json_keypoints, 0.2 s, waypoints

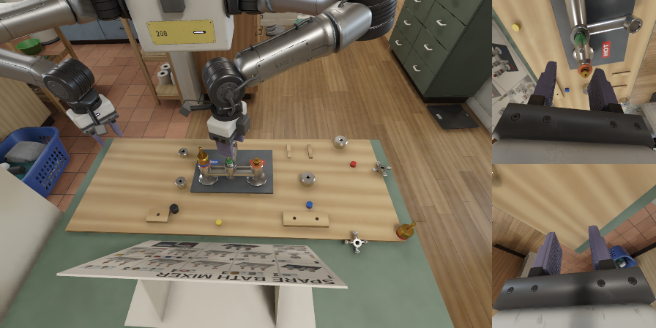R 417 -177 1019, 0 0 -100, 76 -65 0, 40. L 472 178 1042, 0 0 -100, -92 38 0, 46. Base. Camera 889 252 1485, -62 -6 -78, -4 100 -5
{"right": {"points": [416.9, -177.0, 1139.2, 393.9, -157.4, 1019.3, 439.3, -196.2, 1019.2]}, "left": {"points": [471.8, 178.2, 1161.9, 441.4, 190.5, 1041.9, 502.2, 165.3, 1041.9]}, "base": [0.0, 0.0, 0.000]}

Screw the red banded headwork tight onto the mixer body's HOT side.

{"right": {"points": [417.0, -177.1, 1139.1, 394.0, -157.5, 1019.2, 439.4, -196.3, 1019.1]}, "left": {"points": [475.5, 200.9, 1162.9, 443.5, 208.0, 1042.8, 507.6, 193.2, 1042.9]}}
